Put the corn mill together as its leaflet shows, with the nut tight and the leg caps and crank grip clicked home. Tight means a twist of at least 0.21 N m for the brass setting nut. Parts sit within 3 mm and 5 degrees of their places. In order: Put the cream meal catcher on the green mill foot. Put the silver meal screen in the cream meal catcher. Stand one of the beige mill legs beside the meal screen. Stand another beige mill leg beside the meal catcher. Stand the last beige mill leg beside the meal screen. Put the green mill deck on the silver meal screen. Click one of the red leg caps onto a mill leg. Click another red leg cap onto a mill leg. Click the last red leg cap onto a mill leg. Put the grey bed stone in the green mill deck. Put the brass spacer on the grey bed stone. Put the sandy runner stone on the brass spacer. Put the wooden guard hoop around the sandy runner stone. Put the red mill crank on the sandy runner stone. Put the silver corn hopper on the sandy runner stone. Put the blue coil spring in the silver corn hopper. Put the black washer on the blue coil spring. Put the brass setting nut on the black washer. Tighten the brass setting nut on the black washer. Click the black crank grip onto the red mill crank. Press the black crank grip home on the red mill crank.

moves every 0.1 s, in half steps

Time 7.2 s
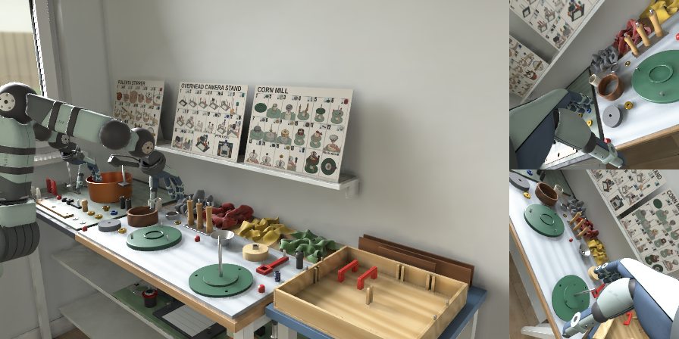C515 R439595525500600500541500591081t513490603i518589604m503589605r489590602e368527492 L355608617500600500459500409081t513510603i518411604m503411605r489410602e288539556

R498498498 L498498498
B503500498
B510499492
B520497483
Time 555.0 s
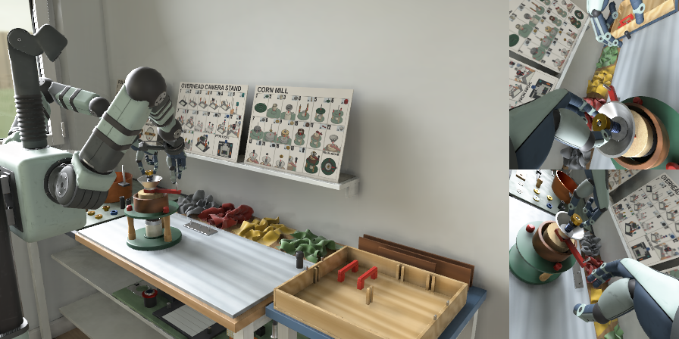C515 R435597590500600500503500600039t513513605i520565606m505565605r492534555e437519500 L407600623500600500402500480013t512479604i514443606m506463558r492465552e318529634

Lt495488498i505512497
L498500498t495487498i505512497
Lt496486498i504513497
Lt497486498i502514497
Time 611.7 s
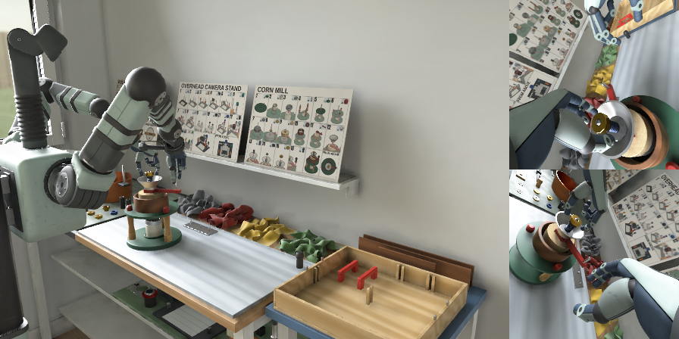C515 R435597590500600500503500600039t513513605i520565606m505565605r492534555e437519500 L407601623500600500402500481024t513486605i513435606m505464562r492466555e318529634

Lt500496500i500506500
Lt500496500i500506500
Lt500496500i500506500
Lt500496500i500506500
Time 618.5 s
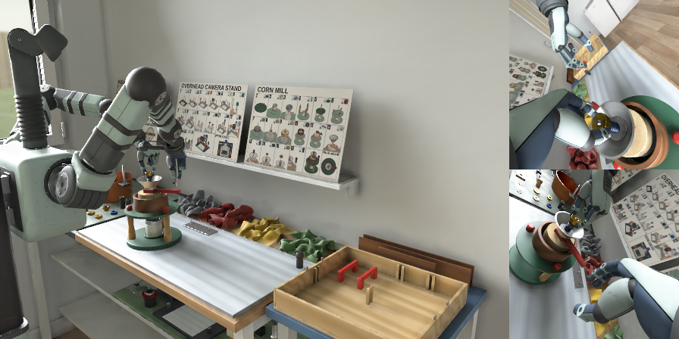C515 R435597590500600500503500600039t513513605i520565606m505565605r492534555e437519500 L406601623500600500411500546012t514477604i512444605m505462553r492464546e317536639

L498498498500512500500
L498498498500510500500e509508505
L498498498500510502500
L498498498500512500500
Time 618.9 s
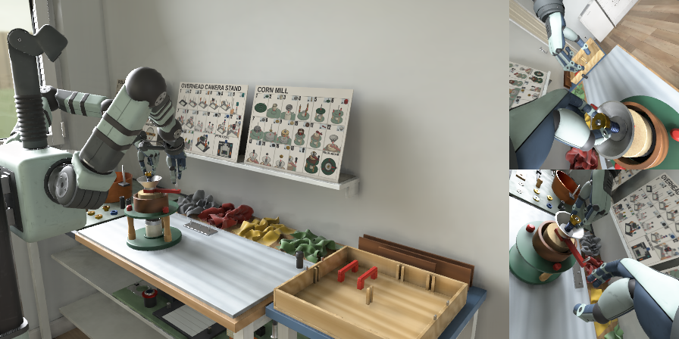C515 R435597590500600500503500600039t513513605i520565606m505565605r492534555e437519500 L407601623500600500414500552012t514477604i512444605m505462553r492464546e318537639

L498498498500512500500
L497498496500510500500
L497498496500508500500
hold
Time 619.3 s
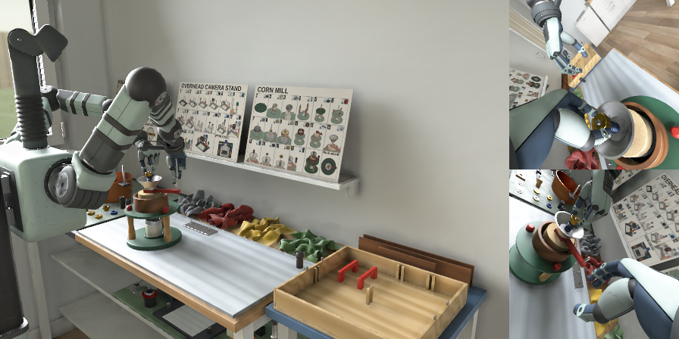C515 R435597590500600500503500600039t513513605i520565606m505565605r492534555e437519500 L407601623500600500417500556012t514478604i512444605m505462553r492464546e318537639

hold
Lt497476491i505529487
Lt498491498i502510498
Lt500501500i500499500
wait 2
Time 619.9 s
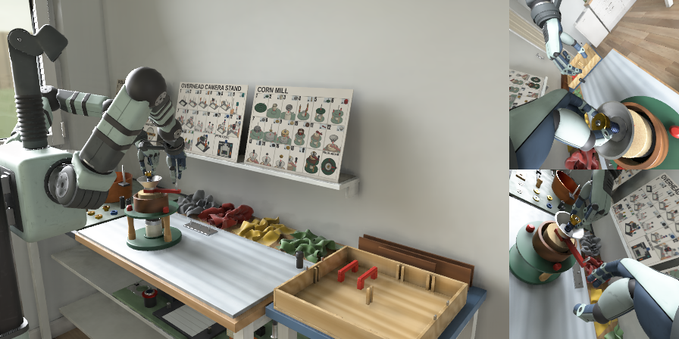C515 R435597590500600500503500600039t513513605i520565606m505565605r492534555e437519500 L406601623500600500418500557015t515479604i512442606m505462553r492464546e318537639

Lt499501500i500500499
Lt499503500i500498500
Lt499507500i501494500m500501503r500501503
Lt499509500i501491500m500501506r500502505
Lt499510500i501490500m500502506r500502507
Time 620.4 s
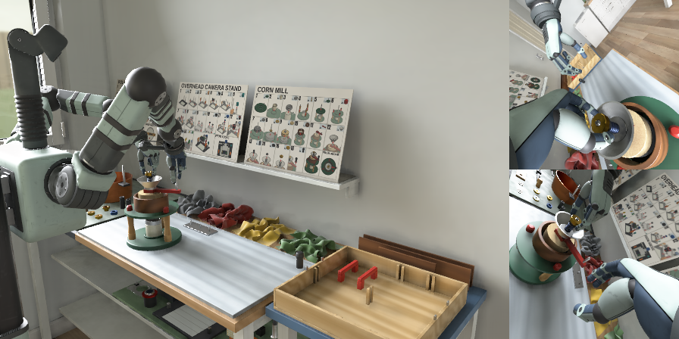C515 R435597590500600501503499600039t513513605i520565606m505565605r492534555e437519500 L406601623500600500418500557023t514485604i513436606m505463556r492465549e318537639

Li500493500m500501506
Lm500500504r500500504
hold
hold
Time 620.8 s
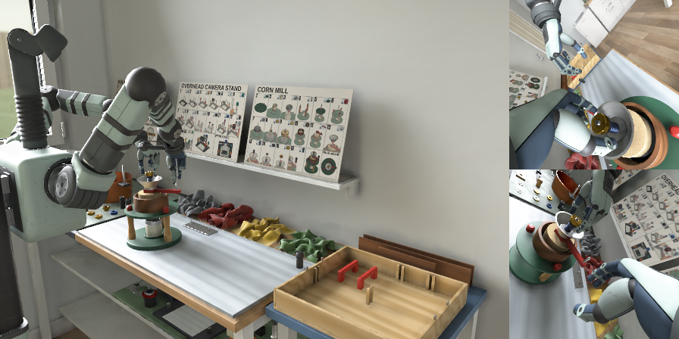C515 R435597590500600500503500600039t513513605i520565606m505565605r492534555e437519500 L406601623500600500418500557033t513492604i513429606m505463562r492466555e318537639

Lm500500501r500500501
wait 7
R510504496500502500500 L498488498
R523508492500504500500i500501500 L498474498
R539512488500508500500 L496456499
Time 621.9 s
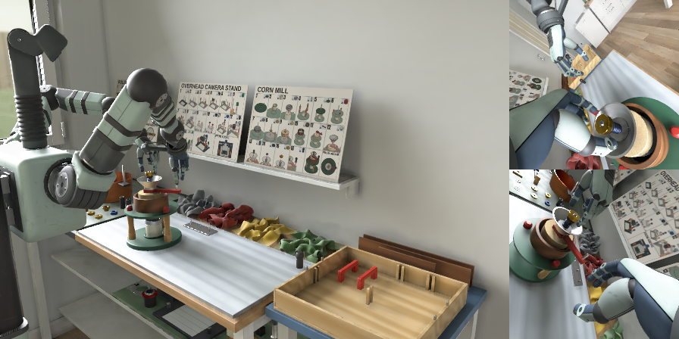C515 R439598589500600500505500600040t513513605i520565606m505565605r492534555e438520500 L406598623500600500418500557033t513492604i513429606m505464562r492466555e318536639

R552516483500510500500t500499500m500501500 L488448502
R569520478500512500500 L461458512
R581524477500514500500i500501500 L435474527
R583526476500516500500 L419492536
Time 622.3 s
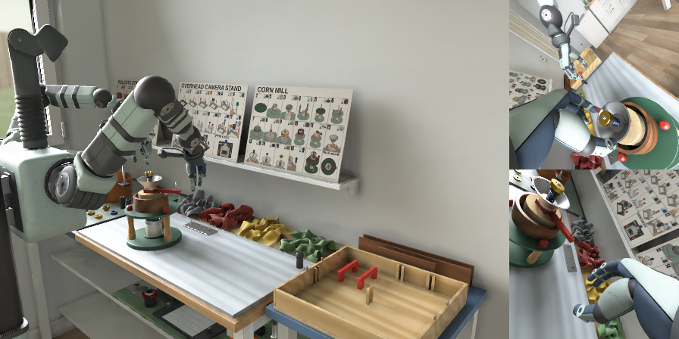C515 R454603585499600500514500599041t512513605i520566606m505566605r492534555e442524497 L398590627500600500418500557033t513492604i513429606m505464562r492466555e310534637

R581528477500516498500t500499500m500501500 L417502538
R583528474500518498500 L417508536
R583526474500516500500i500501500 L418514534500496502500t500501500i500499500e433530501
R583528474500516500500 L422530531500490502500
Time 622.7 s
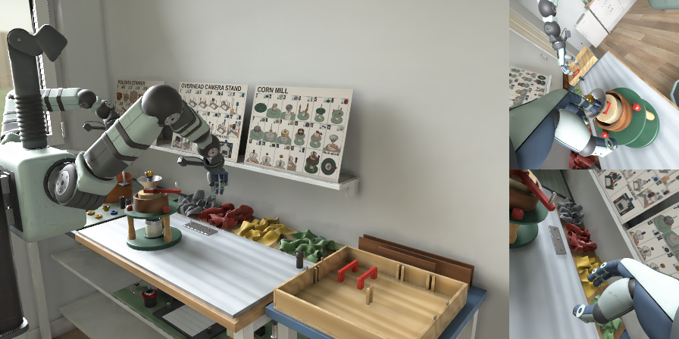C515 R471609581500600500525500597043t512512605i520567605m505567605r492534555e447529495 L381593635500600500417500555034t513492604i513429606m505464562r492466555e295539637

R585530474500516500500t500499500 L428546530500484502500t500502500i500498500
R585530476500516500500 L432554527500482502500e440560504
R585530476500516498500m500501500 L431556525502480500500t500502500i500498500e441582510
R583530476502516498500 L433556523502480500500e444594507
